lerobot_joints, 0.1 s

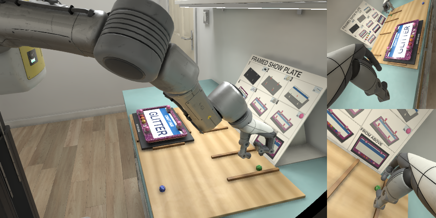R joints 72 54 -109 87 32 -33 94, 740 -278 54, 0 0 -100, 100 1 0, 14, tips 16 29 122, 18 72 123, 7 47 80, -11 43 71. L joints -19 96 1 137 83 -37 -2, 431 386 211, 0 0 -100, -71 71 0, 18, tips 16 -27 122, 17 -75 124, 7 -47 80, -11 -43 72. Torso joints 792. Base. Camera 364 -862 500, 17 91 -39, 98 -21 -7
{"right_j1.pos": 71.7, "right_j2.pos": 53.6, "right_j3.pos": -108.6, "right_j4.pos": 87.1, "right_j5.pos": 31.5, "right_j6.pos": -33.3, "right_j7.pos": 93.8, "right_grip.pos": 14, "right_thumb_x.pos": 16.1, "right_thumb_y.pos": 29.0, "right_thumb_z.pos": 122.0, "right_index_x.pos": 17.8, "right_index_y.pos": 72.1, "right_index_z.pos": 123.3, "right_middle_x.pos": 6.9, "right_middle_y.pos": 47.0, "right_middle_z.pos": 80.1, "right_ring_x.pos": -10.6, "right_ring_y.pos": 43.5, "right_ring_z.pos": 71.3, "left_j1.pos": -19.3, "left_j2.pos": 96.1, "left_j3.pos": 1.5, "left_j4.pos": 137.3, "left_j5.pos": 82.8, "left_j6.pos": -36.6, "left_j7.pos": -1.6, "left_grip.pos": 17, "left_thumb_x.pos": 15.7, "left_thumb_y.pos": -26.5, "left_thumb_z.pos": 122.1, "left_index_x.pos": 17.4, "left_index_y.pos": -74.7, "left_index_z.pos": 124.0, "left_middle_x.pos": 6.5, "left_middle_y.pos": -47.0, "left_middle_z.pos": 80.3, "left_ring_x.pos": -10.7, "left_ring_y.pos": -43.1, "left_ring_z.pos": 71.6, "t1.pos": 791.6, "forward.pos": 0.0, "left.pos": 0.0, "turn_left.pos": 0.0}

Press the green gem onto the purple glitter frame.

{"right_j1.pos": 70.1, "right_j2.pos": 52.2, "right_j3.pos": -108.7, "right_j4.pos": 82.4, "right_j5.pos": 30.9, "right_j6.pos": -30.4, "right_j7.pos": 93.3, "right_grip.pos": 14, "right_thumb_x.pos": 15.8, "right_thumb_y.pos": 29.6, "right_thumb_z.pos": 122.1, "right_index_x.pos": 17.8, "right_index_y.pos": 72.1, "right_index_z.pos": 123.3, "right_middle_x.pos": 6.9, "right_middle_y.pos": 47.0, "right_middle_z.pos": 80.2, "right_ring_x.pos": -10.5, "right_ring_y.pos": 43.5, "right_ring_z.pos": 70.7, "left_j1.pos": -19.5, "left_j2.pos": 96.1, "left_j3.pos": 1.6, "left_j4.pos": 137.3, "left_j5.pos": 82.8, "left_j6.pos": -36.6, "left_j7.pos": -1.6, "left_grip.pos": 17, "left_thumb_x.pos": 15.4, "left_thumb_y.pos": -26.7, "left_thumb_z.pos": 122.0, "left_index_x.pos": 16.6, "left_index_y.pos": -74.4, "left_index_z.pos": 123.5, "left_middle_x.pos": 6.5, "left_middle_y.pos": -47.1, "left_middle_z.pos": 81.0, "left_ring_x.pos": -10.7, "left_ring_y.pos": -43.1, "left_ring_z.pos": 71.7, "t1.pos": 791.7, "forward.pos": -0.1, "left.pos": -0.2, "turn_left.pos": 0.0}
